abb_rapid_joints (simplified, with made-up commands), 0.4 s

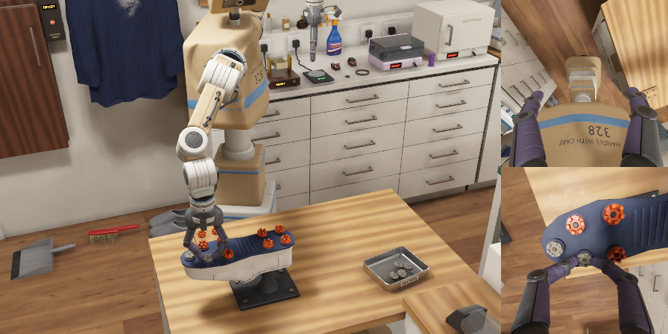R joints 155 64 92 62 36 47 109, 57 -779 987, 0 0 -100, 98 18 0, 17, tips 0 -17 145, 0 17 145. L joints 162 -16 -120 77 -40 77 -68, 283 -27 1268, 0 0 -100, 0 -100 0, 126, tips 0 75 146, 0 -74 147. Torso joints 559. Base. Camera 362 -1873 1880, -14 86 -50, 99 14 -4
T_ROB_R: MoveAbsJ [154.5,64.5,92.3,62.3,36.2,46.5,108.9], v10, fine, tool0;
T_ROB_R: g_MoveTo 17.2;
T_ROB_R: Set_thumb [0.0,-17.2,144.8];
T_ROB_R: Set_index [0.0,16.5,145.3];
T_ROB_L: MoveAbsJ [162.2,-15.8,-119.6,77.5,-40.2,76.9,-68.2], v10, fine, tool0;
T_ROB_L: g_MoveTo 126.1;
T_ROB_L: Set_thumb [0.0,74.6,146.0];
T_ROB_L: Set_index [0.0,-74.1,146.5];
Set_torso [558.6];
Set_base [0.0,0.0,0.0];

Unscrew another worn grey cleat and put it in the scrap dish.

T_ROB_R: MoveAbsJ [145.1,67.2,90.6,56.5,51.5,42.8,87.9], v100, fine, tool0;
T_ROB_R: g_MoveTo 2.1;
T_ROB_R: Set_thumb [0.0,-9.6,142.8];
T_ROB_R: Set_index [0.0,5.2,142.4];
T_ROB_L: MoveAbsJ [161.8,-15.6,-119.3,78.1,-40.3,76.1,-68.0], v10, fine, tool0;
Set_torso [562.0];
